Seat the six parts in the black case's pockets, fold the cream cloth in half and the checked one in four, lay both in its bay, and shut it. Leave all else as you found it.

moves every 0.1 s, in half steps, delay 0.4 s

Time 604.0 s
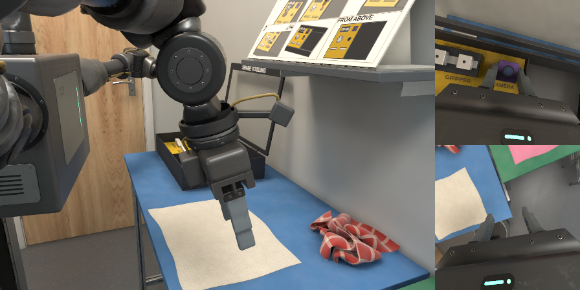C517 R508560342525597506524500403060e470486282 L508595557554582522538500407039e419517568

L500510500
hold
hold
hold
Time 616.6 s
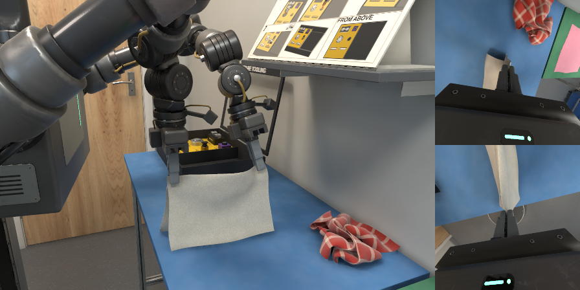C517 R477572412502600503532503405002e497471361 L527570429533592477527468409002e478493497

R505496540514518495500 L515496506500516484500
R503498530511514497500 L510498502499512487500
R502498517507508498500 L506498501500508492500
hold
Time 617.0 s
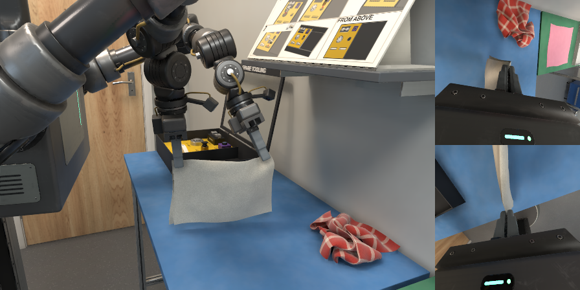C517 R479567422507599513516511402002e495469362 L531566431543584469507462408002e475493506

hold
hold
hold
hold
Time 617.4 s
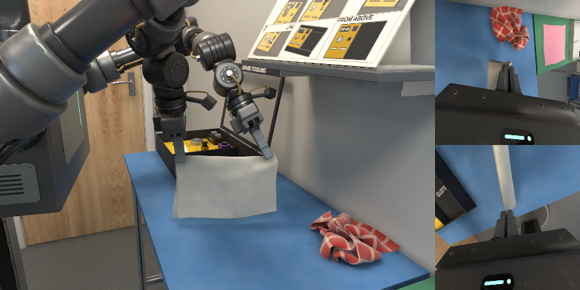C517 R479567428511598518508517402002e495469366 L533565431547581465497462408002e474494510

hold
hold
hold
hold
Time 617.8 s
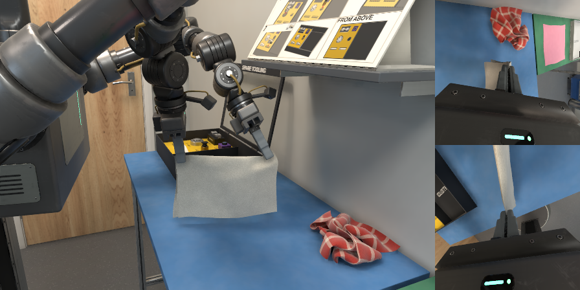C517 R479567428511598518508517402002e495469366 L533566431548581465497462407002e474494510

hold
hold
hold
hold
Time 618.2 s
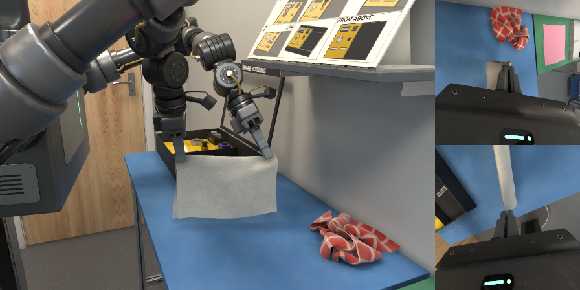C517 R479567428511598518508517402002e495469366 L533566431548581465497462407002e474494510

B500500504
B500500515
B500500533
L499500504 B500500550
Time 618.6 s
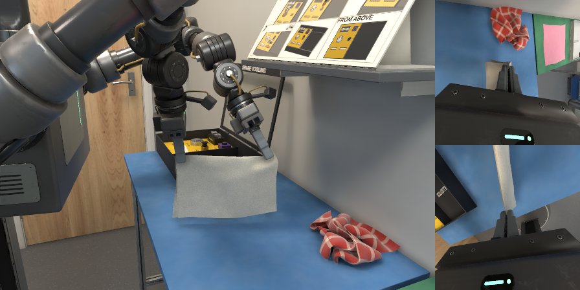C517 R479567428511598518508517402002e495469366 L533566431547581465497462407002e474494510

R498500506 L498500508 B500500560
B500500566
B500500564
B500500557
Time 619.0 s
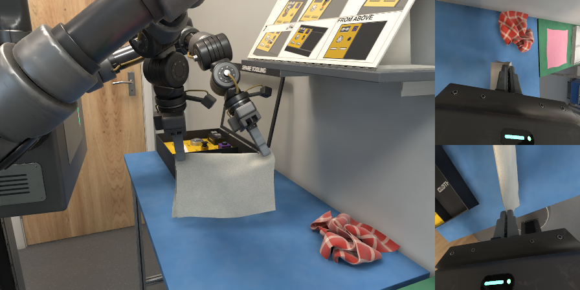C517 R479567431510598519513518402002e497469371 L532566437549581468501463407002e470494513

L499498497500498500500 B500500543
B500500526
L502500497
R503500495 L503500495
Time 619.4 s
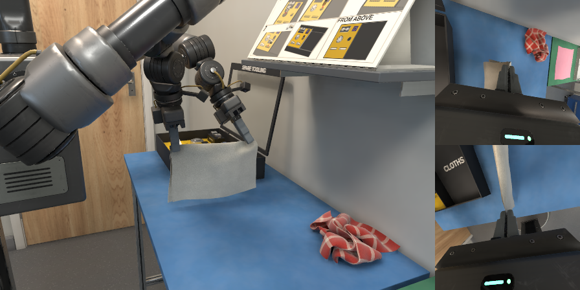C517 R472567450506598520532517407002e502469391 L523566467555581478520462410002e449494527

hold
hold
hold
hold
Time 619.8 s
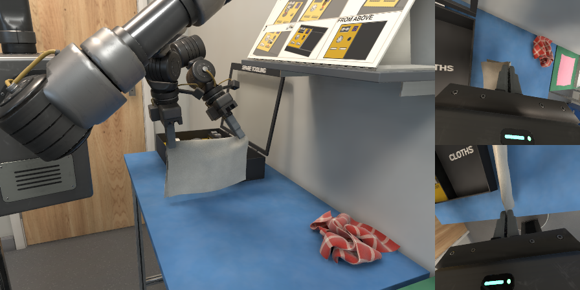C517 R469567456505598520539517409002e504469402 L518565476556581482526462411002e439494532

hold
hold
hold
hold
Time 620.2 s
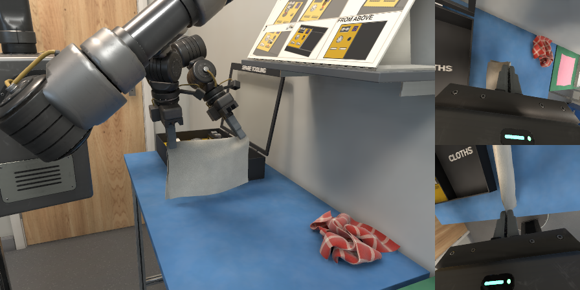C517 R470567455505598520538517409002e504469401 L519565475556581482526462411002e439494531

hold
hold
hold
hold
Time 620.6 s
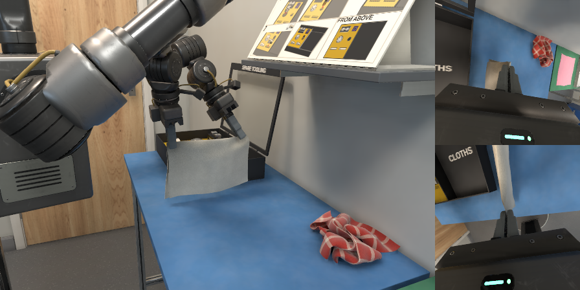C517 R470567455505598520538517409002e504469401 L519566475556581482526462411002e439494531

hold
hold
hold
hold
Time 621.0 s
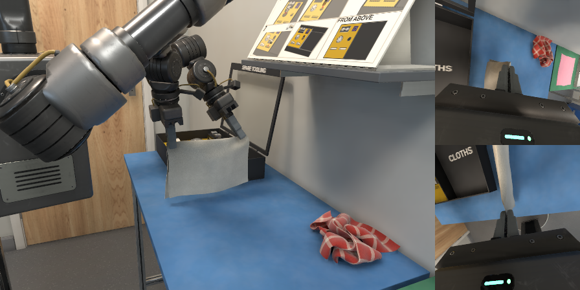C517 R470567455505598520538517409002e504469401 L519566475556581482526462411002e439494531

hold
hold
hold
hold
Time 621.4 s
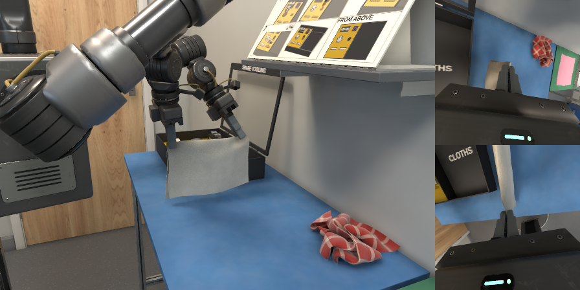C517 R470567455505598520538517409002e504469401 L519566475556581482526462411002e439494531

hold
hold
hold
R515500507 L515500507
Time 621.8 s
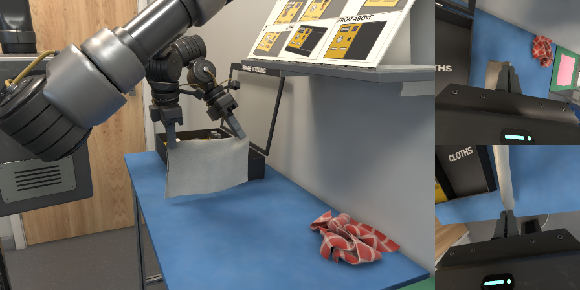C517 R470567455505598520538517409002e504469401 L519566475556581482526462411002e439494531

R532500517 L532500517
R551500527 L551500527
R562502536 L563500534
R564506544 L564506544
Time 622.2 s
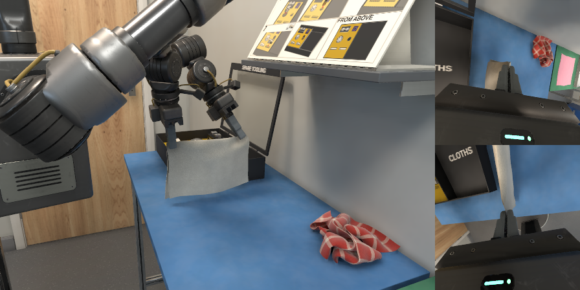C517 R470567455505598520538517409002e504469401 L519565475556581482526462411002e439494531

R557514552 L556514554
R536528560501502498500e498526541 L536526560
R512538564 L513538562
R492544563 L492544563
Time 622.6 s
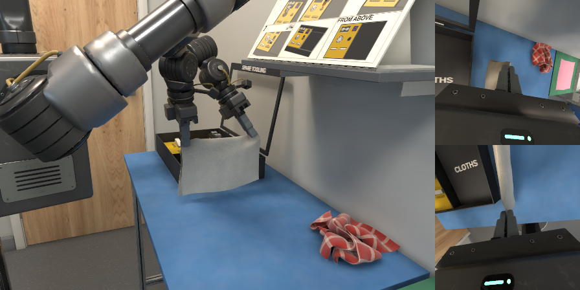C517 R480567461504598520538517409002e507472399 L530566481556581482526462411002e442496530

R481544561 L478544562
R475540560503498502500 L475538560
R474532561507498504500 L474532561e469514539
R473522563510498506500 L474524561
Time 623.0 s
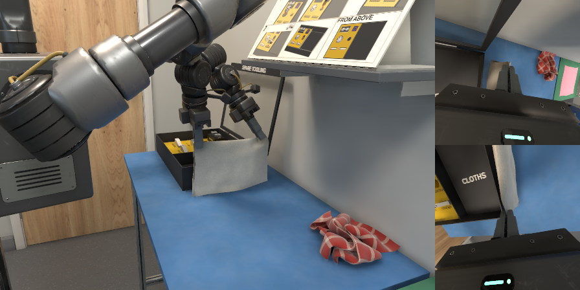C517 R487573472505598520538517409002e508478406 L536572492556581482526462411002e443502531

R473516563511500509500 L474516561
R473512563511500509500 L474512561
R475508562513498510500 L474508564
R474506564513498510500e490524524 L474508564
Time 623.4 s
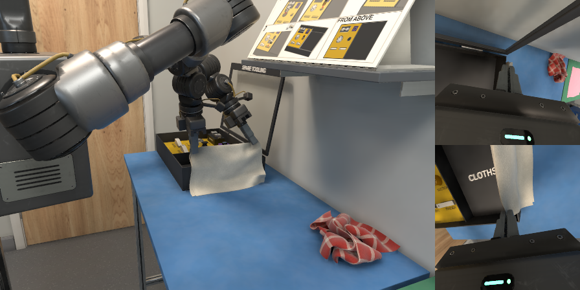C517 R482580485503597522538520410002e505485418 L531579505556581482526462411002e437507539

R475506562514498511500e490524524 L474508564
R474510561514498511500 L474510561
R477512556516498512500 L476512558502500501500
R482516545513498513500 L482518545504500500500
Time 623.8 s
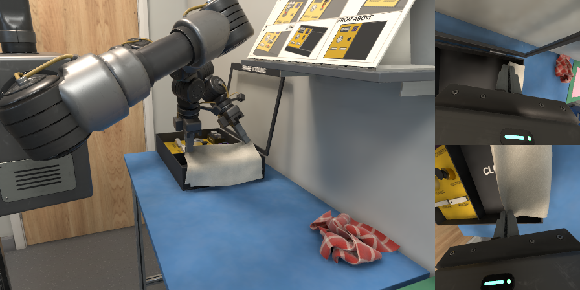C517 R477582497496595530537529412002e503491424 L526581517556581482526462411002e430509547

R487518532512498515500 L488520530507498500500
R491520518511498516500 L491522518507496500500
R495520511511498516500 L495522511508496498500
R497522508509498515500 L496524507510498499500
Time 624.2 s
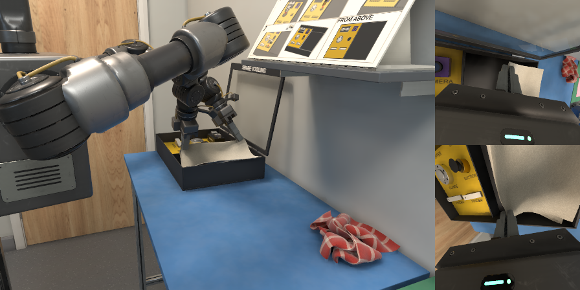C517 R472585509488592538535539415002e502497429 L521583529556581483526463411002e423510552

R497522508509498515500 L497524505510498499500
R497524505509498515500 L499524506509498501500
R497522505508498517500 L497524508507496500500
R497522505508496517500 L497526508508496498500
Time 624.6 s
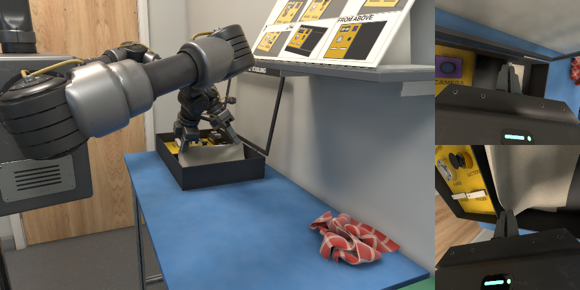C517 R470589513478587544532549419002e506505428 L519588533557581488528467410002e422512554

R497522508509496515500 L496526507510496499500e504506498
R496522507509498515500 L496524507510498499500e508502495
R497522505509498515500 L497522505510498499500
R497522505511498516500 L497524505510496499500
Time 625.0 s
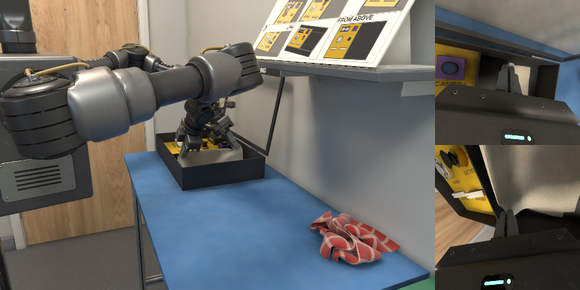C517 R470593514469582548527556422002e510514425 L519593534557582493529472408002e423514553

R497522508509498515500 L499524506508496498500
R497522508508498517500 L497524508508496498500
R499520506509498515500 L496524507507498500500
R498518503509498512500 L497518505507498500500
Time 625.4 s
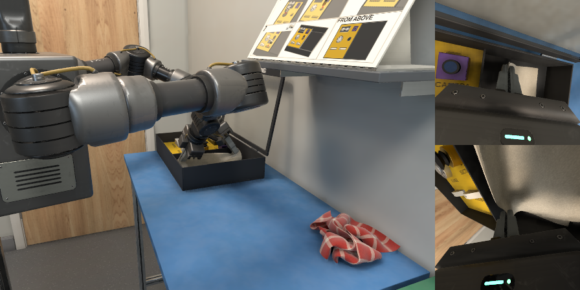C517 R469598516459575552523564426002e513523422 L518598536558582500530478407002e424515553

R499510502506498509500 L501512503
R499504502 L500506500504498500500
R498502499501500503523 L499504502502500501524
hold
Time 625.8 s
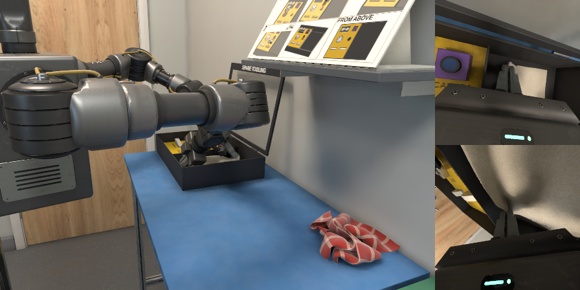C517 R469602517451567556517570431002e515532420 L517603537558581505532483407002e425518553

hold
hold
R501504498498500499500
hold
